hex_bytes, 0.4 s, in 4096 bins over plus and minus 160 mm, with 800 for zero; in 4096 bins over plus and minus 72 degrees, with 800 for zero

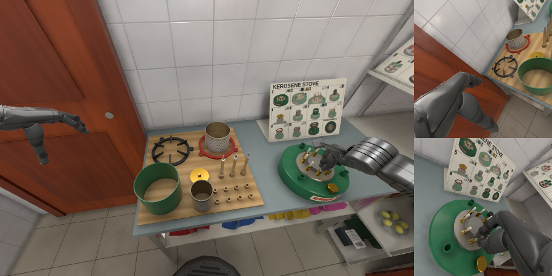R 435 493 343, 4 100 2, 48 -4 88, 0, tips 15 38 124, 24 50 125, 6 53 125, -9 41 60, -21 40 55. L -385 319 295, 0 100 1, -34 1 -94, 96, tips 15 12 123, 21 -106 124, 4 -106 125, -13 -107 122, -28 -104 102. Base. Head 5 45. Camera 632, 0 71 71, 100 0 0

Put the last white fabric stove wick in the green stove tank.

8017F785E800800800FFF800800800800800800800800800800800800800800800800800800800800800000800800800800800800800800800800800800800800800800800800800800
